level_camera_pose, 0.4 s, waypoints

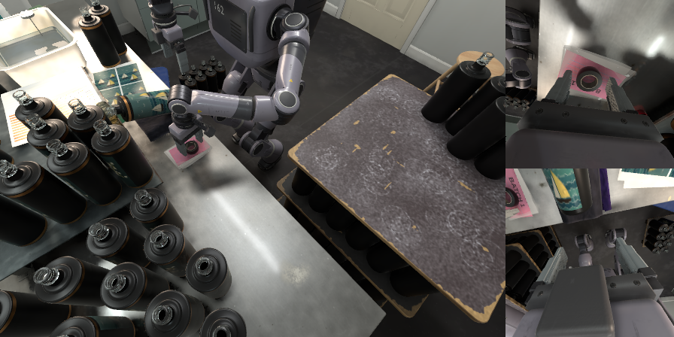R -248 516 744, 0 100 0, -64 0 76, 94. L -194 666 500, -6 100 4, -63 -1 -78, 64. Camera 705, 2 85 52, 100 -2 0
R438629436500600500436500576094 L452666375494600504437499422064

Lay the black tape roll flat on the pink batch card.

L457655374494600504437499422069
